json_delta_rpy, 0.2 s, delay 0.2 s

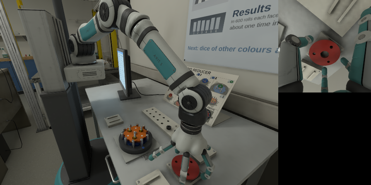R 393 -574 39, 0 0 -100, -10 -99 0, 103, tips 0 -60 147, 113 -37 129, 35 48 146, -35 48 146, -112 -36 129. Base. Camera 162 -835 436, 25 90 -37, 96 -28 -3

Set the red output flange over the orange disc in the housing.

{"arm": {"grip": 0.56, "thumb": {"thumb_x": 0.0, "thumb_y": 3.1, "thumb_z": 0.0}, "middle": {"middle_x": -1.1, "middle_y": -1.5, "middle_z": 0.0}, "ring": {"ring_x": 1.1, "ring_y": -1.5, "ring_z": 0.0}}}
